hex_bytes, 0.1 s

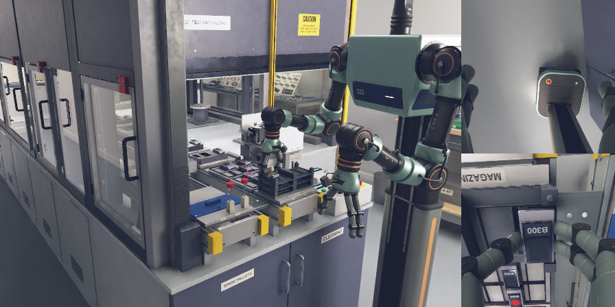R 164 536 1522, 0 100 1, -79 0 -62, 31, tips 0 -24 145, 12 23 146, -12 23 146. L 294 488 988, -12 99 -5, -40 0 92, 126, tips 0 75 145, 12 -74 147, -12 -74 147. Base. Camera 798, 0 29 96, 100 0 0

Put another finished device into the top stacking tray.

800801806800800800DF78008008008008008008008008008018057FF800800800000800800800800800800800800800800800800
